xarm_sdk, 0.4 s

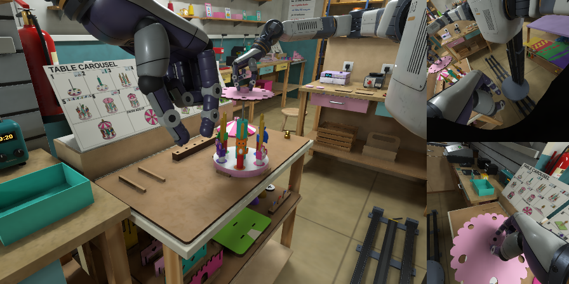R 486 -329 304, -14 38 -92, 92 38 1, 14, tips 14 26 124, 15 65 125, 7 45 62, -10 43 56, -22 42 50. L 402 319 385, -29 17 -94, 50 87 0, 6, tips 15 -32 124, 15 -62 125, 7 -43 74, -10 -40 66, -21 -39 59. Base. Camera 307 540 471, 29 -87 -39, -95 -32 0
right.set_servo_cartesian([486.4, -328.8, 303.6, 179.2, -23.7, 112.8])
right.set_gripper_position(125)
right.move_thumb(14.4, 25.7, 124.2)
right.move_index(15.0, 64.6, 125.1)
right.move_middle(6.8, 45.2, 62.2)
right.move_ring(-10.3, 43.1, 55.7)
right.move_little(-22.1, 41.8, 50.4)
left.set_servo_cartesian([401.9, 318.6, 385.2, -180.0, -19.7, 150.0])
left.set_gripper_position(53)
left.move_thumb(15.3, -31.7, 124.3)
left.move_index(15.3, -61.8, 125.3)
left.move_middle(6.5, -43.5, 73.8)
left.move_ring(-9.8, -40.3, 65.8)
left.move_little(-21.0, -38.6, 59.3)
base.move(0.0, 0.0, 0.0)

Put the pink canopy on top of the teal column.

right.set_servo_cartesian([486.3, -328.3, 247.1, 179.2, -23.7, 112.8])
right.set_gripper_position(4)
right.move_thumb(16.6, 45.6, 118.3)
right.move_index(17.8, 45.8, 118.3)
right.move_ring(-10.6, 42.6, 55.6)
right.move_little(-21.7, 41.8, 50.3)
left.set_servo_cartesian([401.7, 318.6, 385.2, -180.0, -19.7, 150.0])
left.move_thumb(15.2, -31.1, 124.0)
left.move_index(15.1, -61.7, 125.3)
left.move_middle(6.5, -43.7, 73.7)
left.move_ring(-9.8, -40.2, 65.9)
left.move_little(-21.5, -38.8, 59.2)
base.move(0.0, -0.1, 0.0)
